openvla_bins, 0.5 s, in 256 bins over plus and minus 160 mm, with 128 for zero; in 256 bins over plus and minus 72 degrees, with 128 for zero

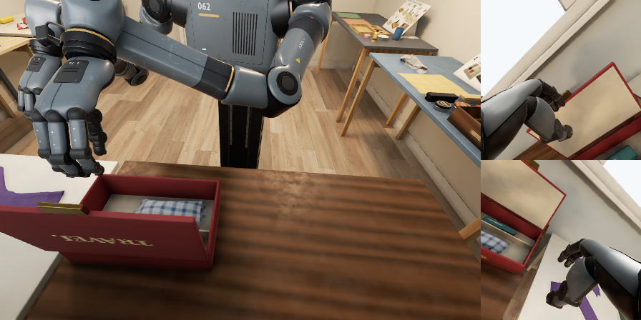R -455 -119 586, -3 73 69, -24 66 -71, 64, tips 17 6 124, 27 87 125, 6 87 125, -16 87 121. L -228 -5 341, 1 84 54, 4 -54 84, 40, tips 17 -18 124, 26 -75 125, 6 -75 125, -15 -75 121. Base. Camera 582, 3 -73 -69

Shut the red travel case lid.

123 127 129 128 128 128 171 128 128 128 128 128 128 128 128 128 128 128 128 122 155 73 130 126 130 106 128 128 128 128 128 128 128 128 128 128 128 128 128 128 128
